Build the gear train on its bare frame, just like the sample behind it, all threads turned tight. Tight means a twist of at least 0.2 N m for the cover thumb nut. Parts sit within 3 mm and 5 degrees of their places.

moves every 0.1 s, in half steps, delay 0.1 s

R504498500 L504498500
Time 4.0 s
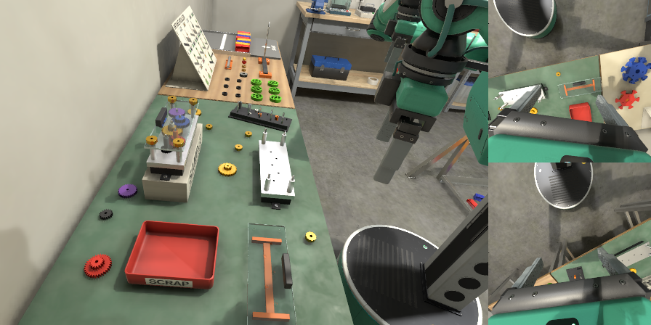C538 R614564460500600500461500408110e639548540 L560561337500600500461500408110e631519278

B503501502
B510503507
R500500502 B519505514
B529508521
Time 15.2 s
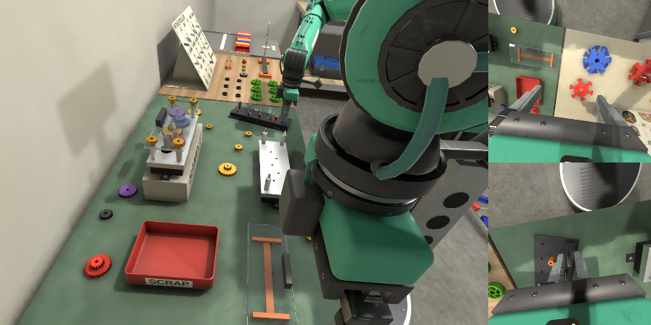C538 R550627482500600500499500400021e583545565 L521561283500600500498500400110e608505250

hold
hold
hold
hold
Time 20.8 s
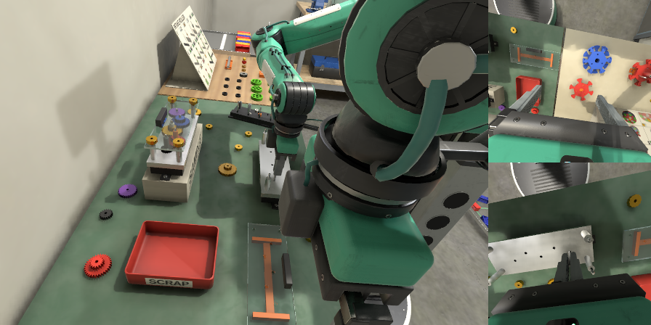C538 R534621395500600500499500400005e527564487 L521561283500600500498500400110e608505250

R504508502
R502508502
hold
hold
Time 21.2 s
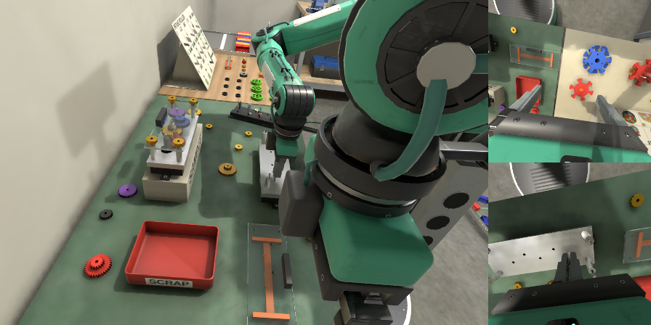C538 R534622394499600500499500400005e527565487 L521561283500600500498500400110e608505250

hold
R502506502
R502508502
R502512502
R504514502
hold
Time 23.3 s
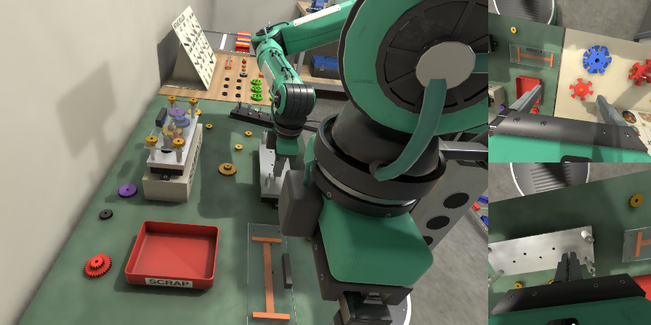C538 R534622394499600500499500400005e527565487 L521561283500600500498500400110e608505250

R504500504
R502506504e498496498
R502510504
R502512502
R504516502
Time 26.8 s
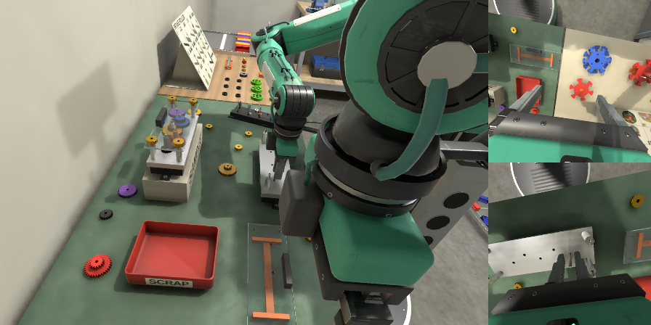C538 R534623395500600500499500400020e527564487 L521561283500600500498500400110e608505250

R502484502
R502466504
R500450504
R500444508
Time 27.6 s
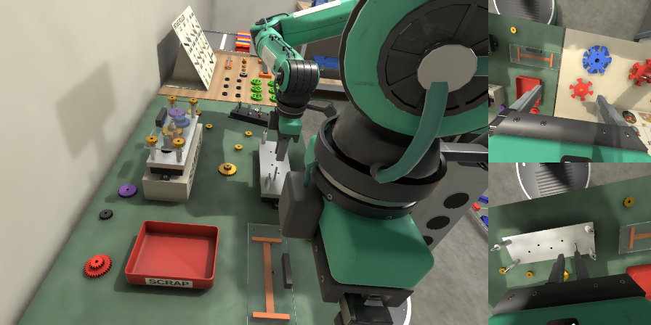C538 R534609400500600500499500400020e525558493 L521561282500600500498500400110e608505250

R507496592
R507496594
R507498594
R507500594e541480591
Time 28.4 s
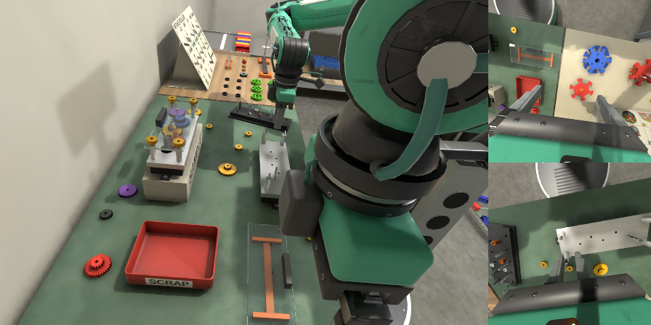C538 R536608439499600500499500400024e540552531 L521561283500600500498500400110e608505250

R509500594
R509502594e572468576
R511502592e576466570
R511500592e582466566
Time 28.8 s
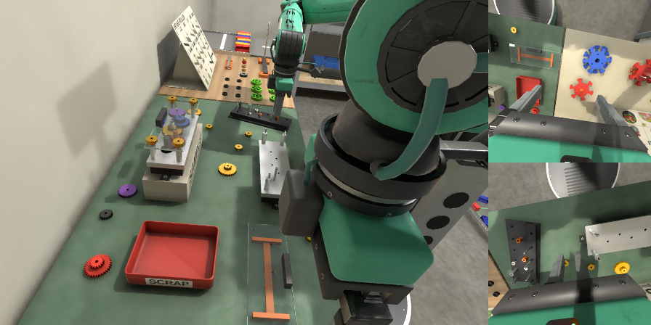C538 R537609458500600500499500400021e555546549 L521561283500600500498500400110e608506250

R507498594e586464562
R505502592500500500504
R502514578
R504532560502500500497
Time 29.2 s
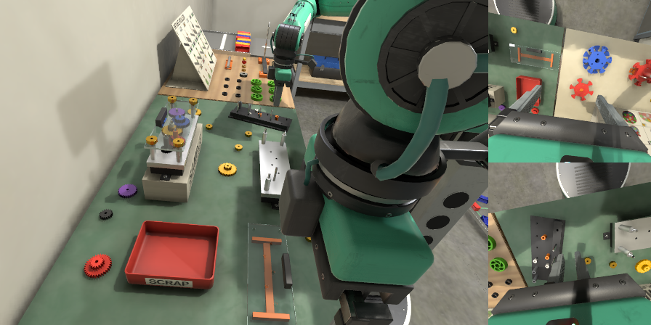C538 R539609478500600500499500400025e574539563 L521561283500600500498500400110e608506250

R503552534
R502564514
R502560502
R502548498
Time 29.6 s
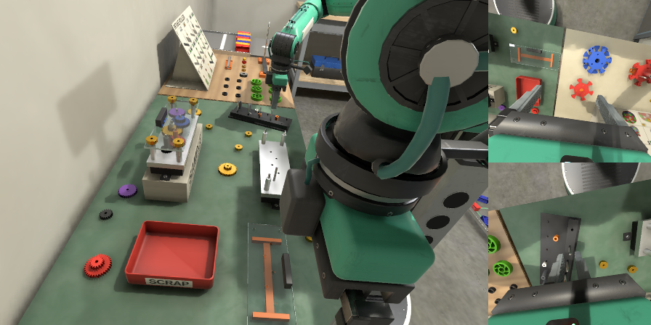C538 R539619486501600500500500400022e580540565 L521561283500600500498500400110e608506250

R502534498
R502524500
R502512502
hold
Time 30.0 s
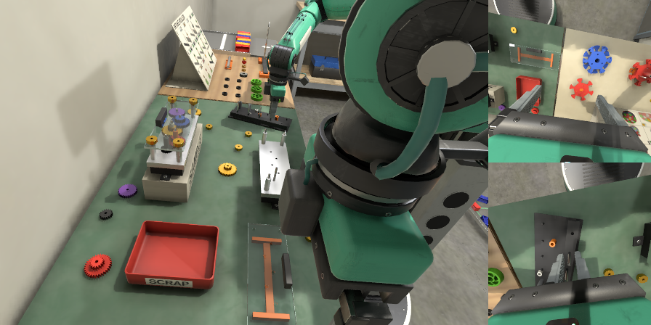C538 R539628486501600501499501400022e579543564 L521561283500600500498500400110e608506250

hold
hold
R502498500498500502478
hold
R502498502500500500500
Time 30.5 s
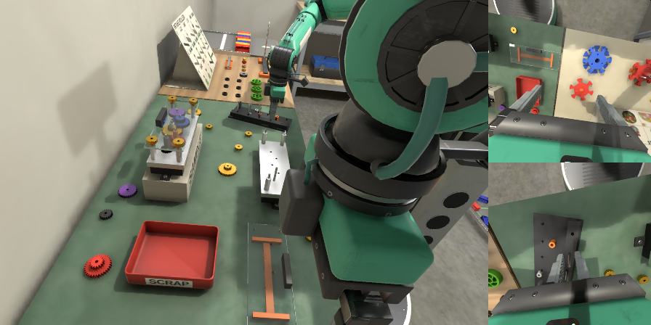C538 R539628486500600500499500400016e580543564 L521561283500600500498500400110e608506250

hold
hold
hold
R500484500
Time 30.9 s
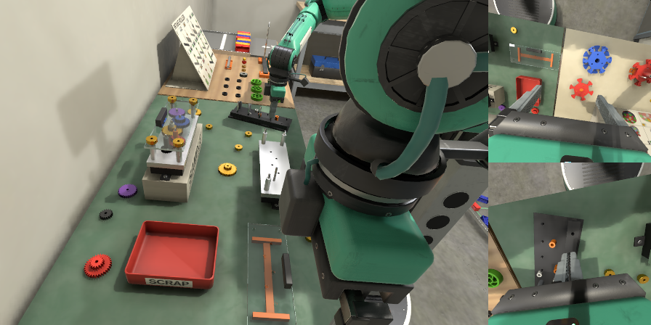C538 R539628486500600500499500400005e580543564 L521561283500600500498500400110e608506250

R500464498e496482502
R500444498
R500430500
R502418502
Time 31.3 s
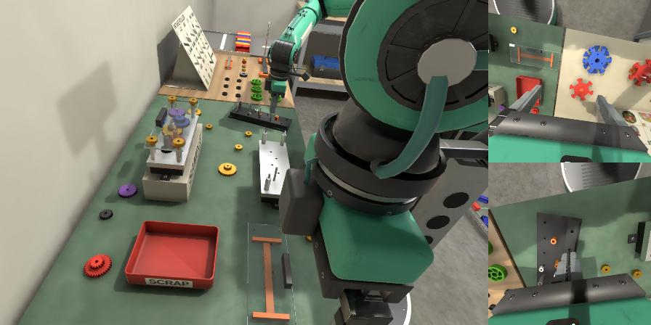C538 R538623486500600500500500400005e580540565 L521561283500600500498500400110e608505250

R504414498
R503424482
R503440464
R502466440e435506472
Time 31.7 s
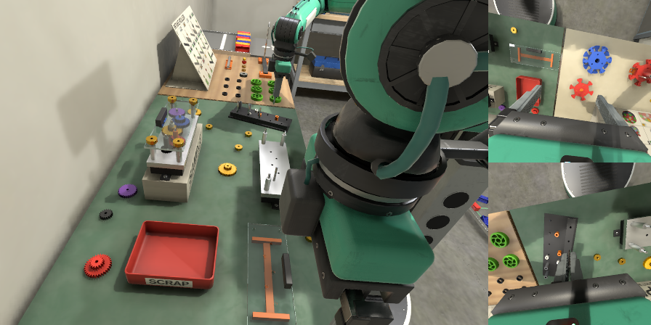C538 R539604484500600500499500400005e580535566 L521561283500600500498500400110e608505250

R500484420
R499494410
R501496408
R503500406
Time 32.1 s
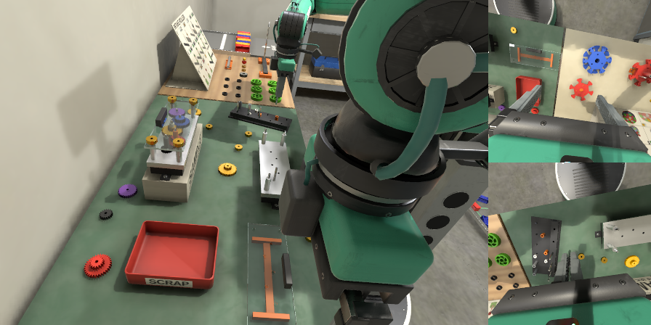C538 R539599469500600500499500400005e564538558 L521561283500600500498500400110e608506250

R503500406e412526421
R501500406e417522414
R501498404e421522408
R501498404e429522406
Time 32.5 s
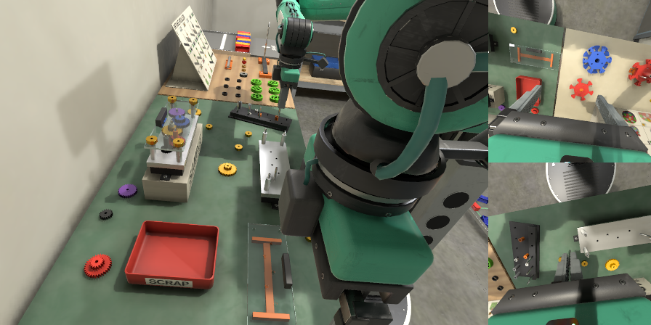C538 R539600448500600501499501400005e545544541 L521561283500600500498500400110e608505250

R501498406
R503498410
R505500414
R505498412
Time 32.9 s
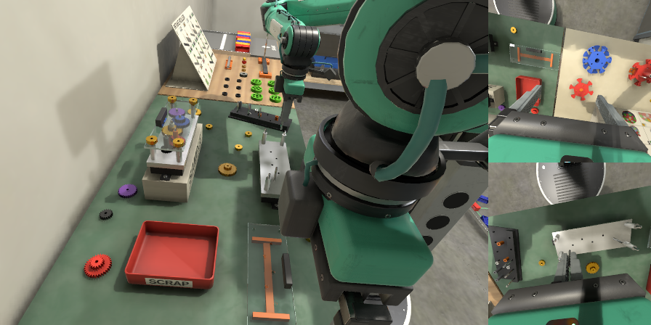C538 R539600428500600501499501400005e532549520 L521561283500600500498500400110e608506250

R503500412
R502512424
R500528440e486516438
R501544462e497520462
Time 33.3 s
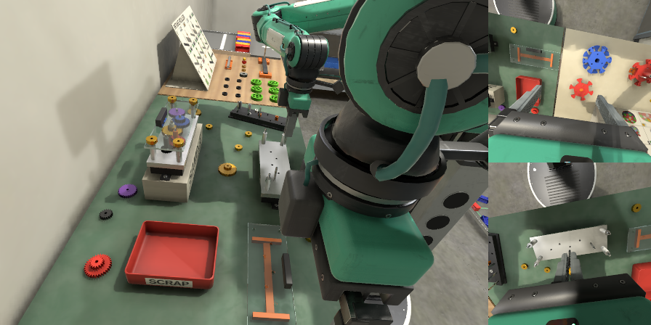C538 R539601409500600501499501400005e525552501 L521561283500600500498500400110e608505250

R499556480
R502556492
R502548498
R504536500
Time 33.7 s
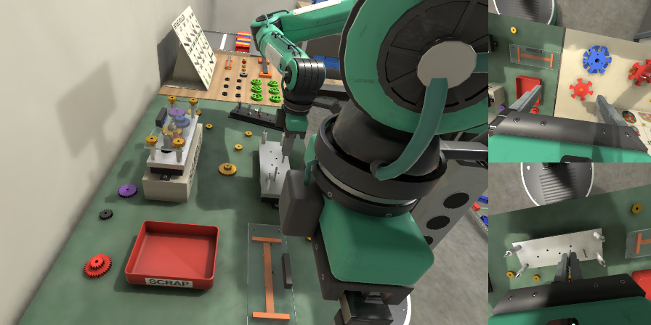C538 R539612403500600501499501400005e526558495 L521561283500600500498500400110e608505250

R504524500
R502512502
hold
hold
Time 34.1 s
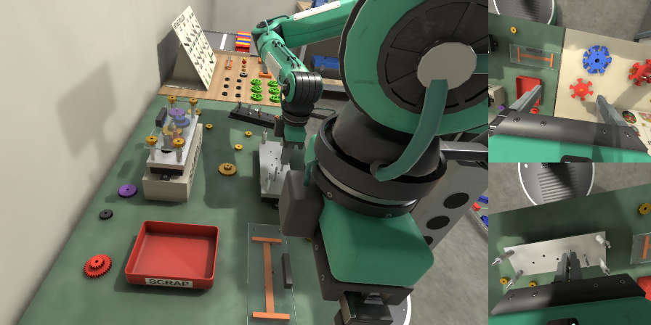C538 R540618403500600500499500400005e527561495 L521561283500600500498500400110e608505250

hold
hold
R500500502
R496504502
R494506502
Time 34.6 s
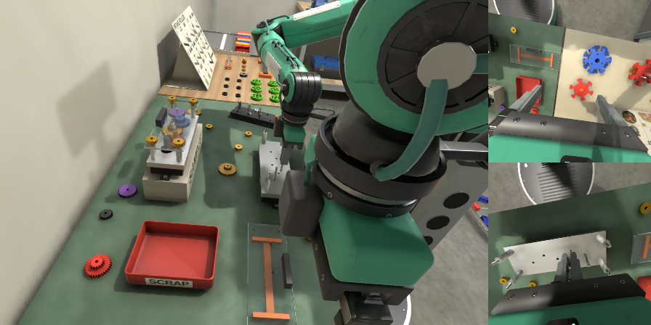C538 R539618403500600500499500400005e527561495 L521561283500600500498500400110e608505250

R494504502
hold
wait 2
R502500500
hold
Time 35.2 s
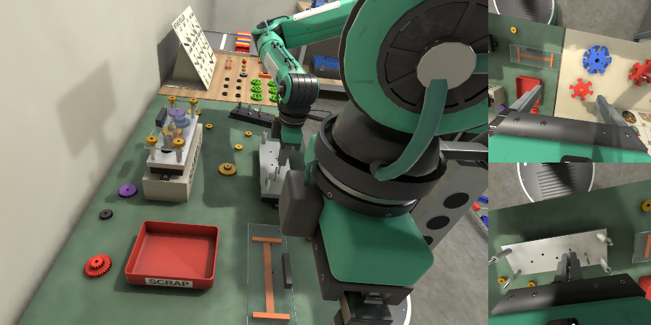C538 R538619403500600500499500400005e527561495 L521561283500600500498500400110e608505250

hold
hold
R500504502
R500508502
R502510500
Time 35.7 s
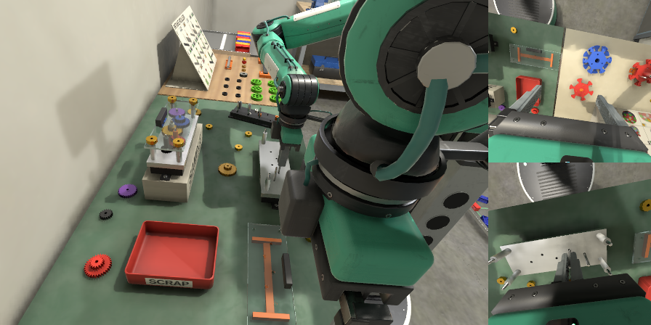C538 R538619403500600500499500400005e527561495 L521561283500600500498500400110e608505250

R500512500
R500512500
R500510500
R500510500
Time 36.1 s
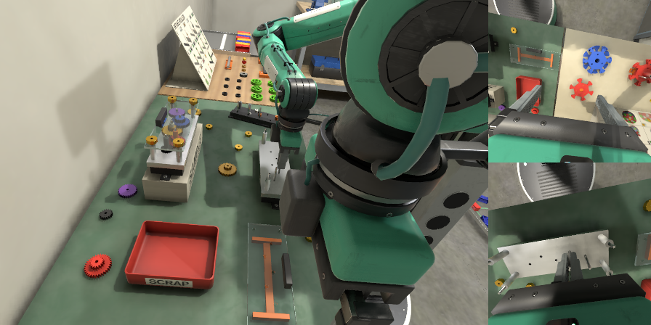C538 R538622403501600501499501400005e528562495 L521561283500600500498500400110e608505250

R500508502
R500504502
hold
hold
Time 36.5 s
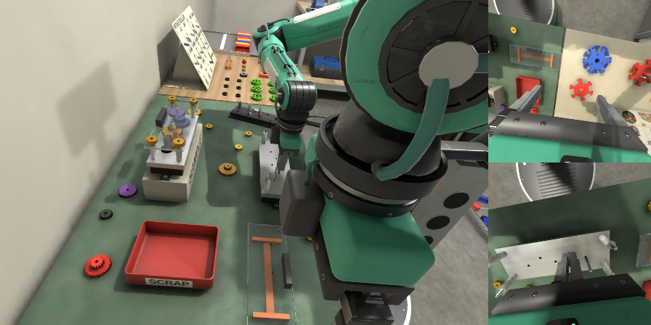C538 R538623403500600500499500400005e528563495 L521561283500600500498500400110e608505250

R500504502500500500515
hold
hold
R502498500
hold
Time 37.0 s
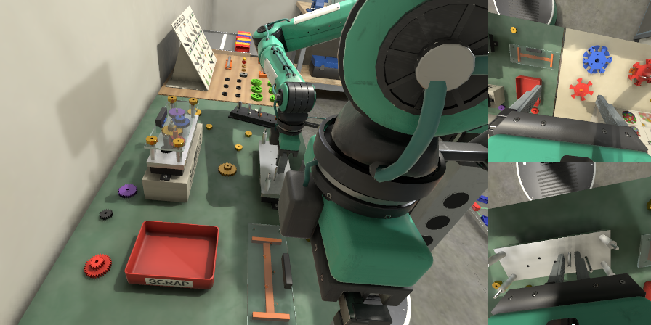C538 R537624403501600501499501400020e528563495 L521561283500600500498500400110e608506250

hold
hold
hold
R502482502
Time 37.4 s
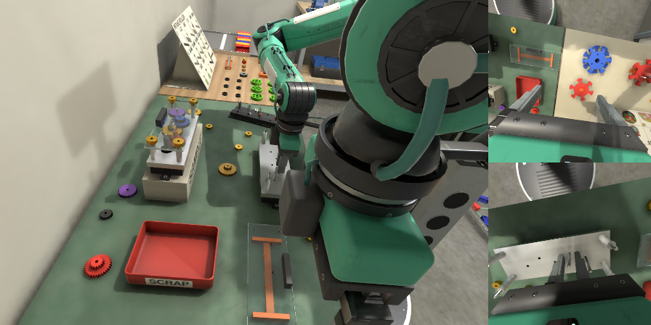C538 R538624403500600500499500400020e528563495 L521561283500600500498500400110e608505250

R504464504e490478500
R502446506
R500438510
R497444528
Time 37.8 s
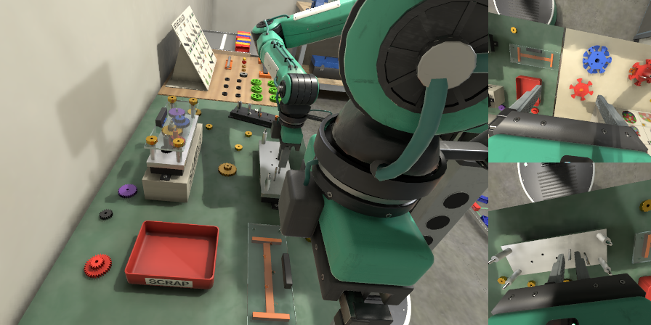C538 R538617403500600500500500400020e526560495 L521561283500600500498500400110e608505250

R496458552
R492478576
R493492590
R491498598e535478597
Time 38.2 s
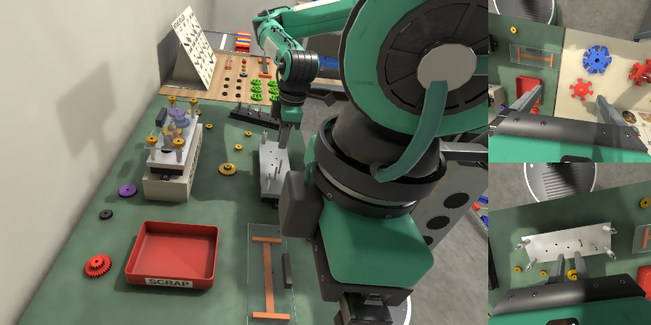C538 R536608413500600500499500400020e527555505 L521561283500600500498500400110e608505250

R489498600e541474597
R489500598e547476595
R491500596e553478591
R491500596e559476586
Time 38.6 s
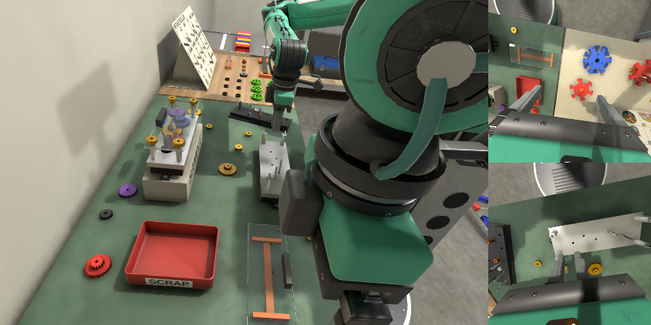C538 R533608433500600500499500400020e536550526 L521561283500600500498500400110e608506250

R491498598500500500504e564474584
R493498600e568472580
R495496598500500502497e572472576
R495498600e576472570
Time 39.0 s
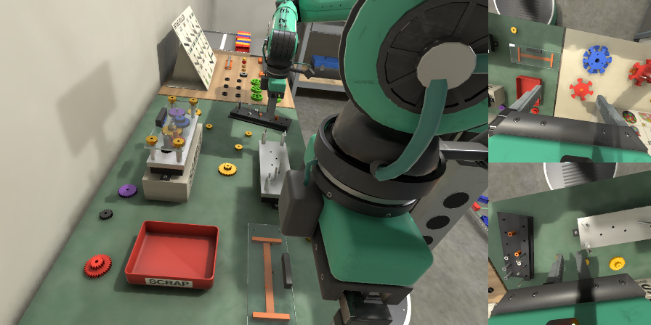C538 R531608454500600500500500400024e550544545 L521561283500600500498500400110e608506250

R493500600e578472564
R495500600e580470556
R497500596
R498514584
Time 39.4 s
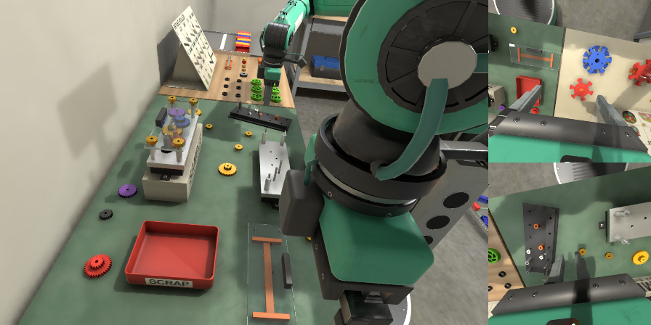C538 R529608475500600500500500400021e567538559 L521561283500600500498500400110e608506250

R496532566
R497550536
R498560514
R502560502
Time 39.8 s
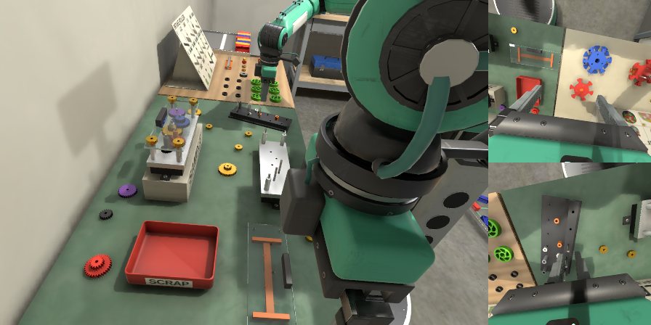C538 R528614489500600500500500400021e577537565 L521561283500600500498500400110e608506250

R502550498
R502538498
R502526500
R502512500
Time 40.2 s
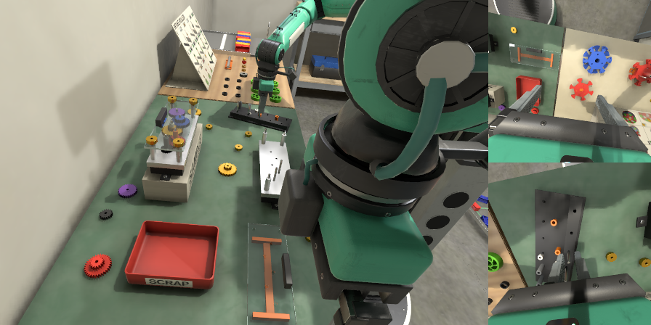C538 R528626489500600500500500400021e576541563 L521561283500600500498500400110e608506250

hold
hold
R502498500500500500479
hold
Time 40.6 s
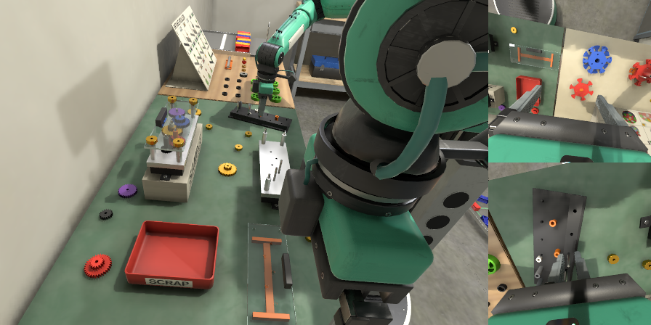C538 R528627489500600500499500400021e576542563 L521561283500600500498500400110e608506250

hold
hold
hold
hold
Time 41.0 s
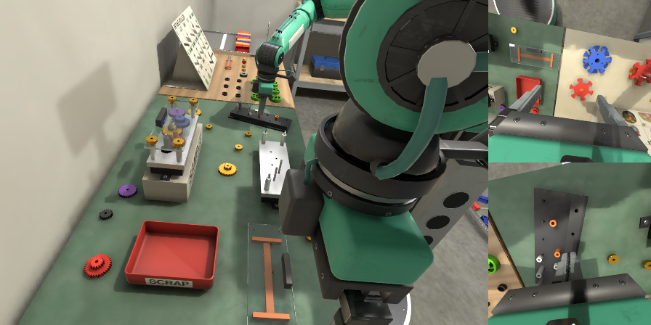C538 R528627489500600500499500400005e576542563 L521561283500600500498500400110e608506250

R502496502
R502482502
R502464502
R504448502e502476506
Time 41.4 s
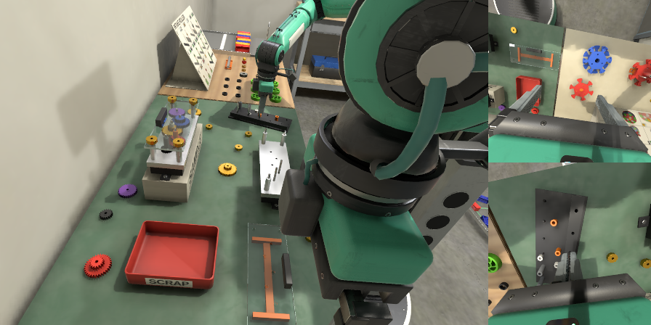C538 R528625489500600500499500400005e576541563 L521561283500600500498500400110e608506250

R502436502e502472506
R500424500e504472506
R500418498e502472506
R504426486
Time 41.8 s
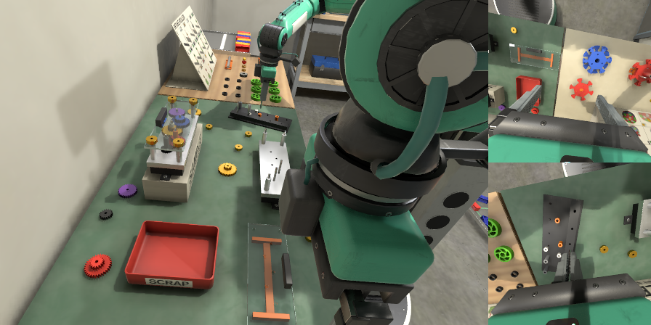C538 R528611489500600500500500400005e578536565 L521561283500600500498500400110e608505250

R505442472
R504462448
R504482430
R506494418
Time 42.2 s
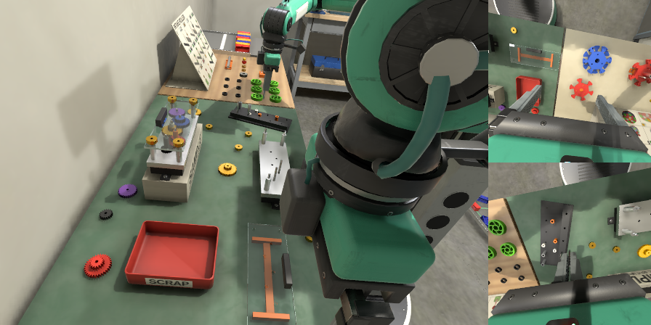C538 R529600481500600500499500400005e573533564 L521561283500600500498500400110e608506250

R507498412
R509500408
R509498408e418518434
R505498410e422514428
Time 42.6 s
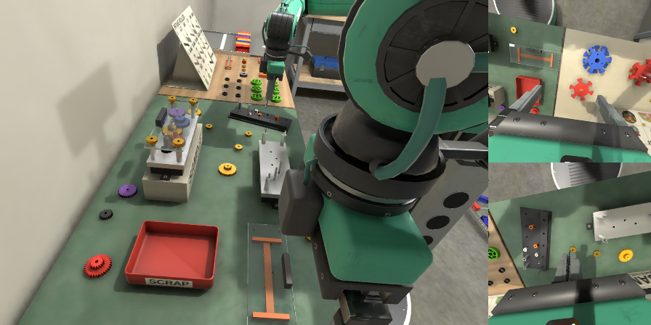C538 R530600462500600500499500400005e557538553 L521561283500600500498500400110e608506250

R503496410
R507498410
R511500412
R509502412
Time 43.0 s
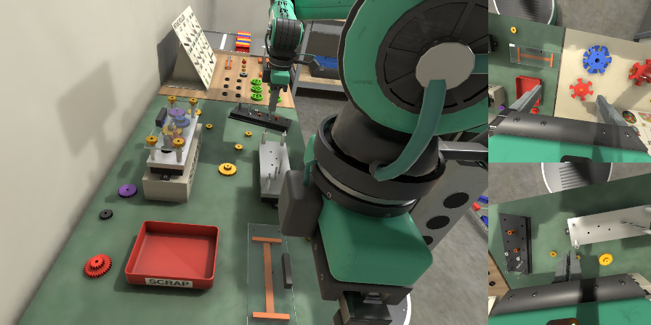C538 R531600442500600501499501400005e541542537 L521561283500600500498500400110e608505250

R507500410e445514412
R507500412e449510409
R508502416
R510516430
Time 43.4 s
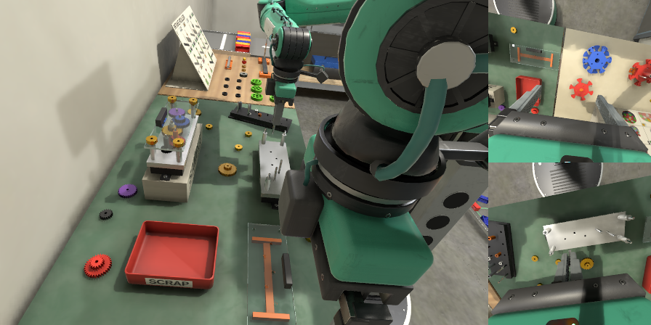C538 R533600423500600501499501400005e529546517 L521561283500600500498500400110e608506250

R508530444
R505546468
R502554486
R502556498
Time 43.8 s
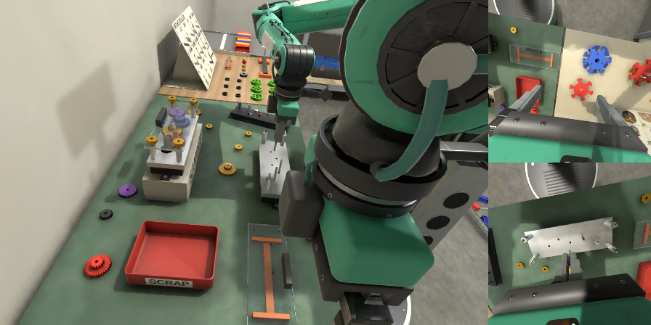C538 R534608412500600500499500400005e526551505 L521561283500600500498500400110e608506250

R502548502
R502536502
R502526502
hold
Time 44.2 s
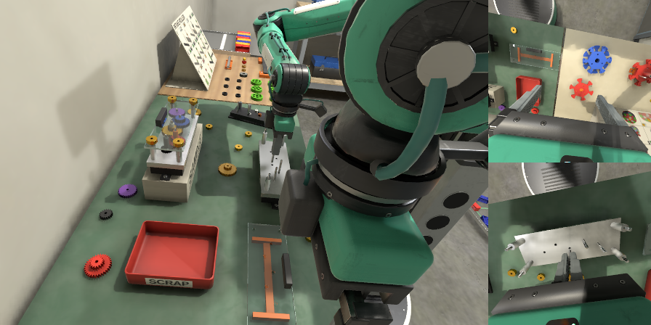C538 R534617412500600500499500400005e528557505 L521561283500600500498500400110e608506250

R502502502
R502498502
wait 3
R504498502
hold
R504500502
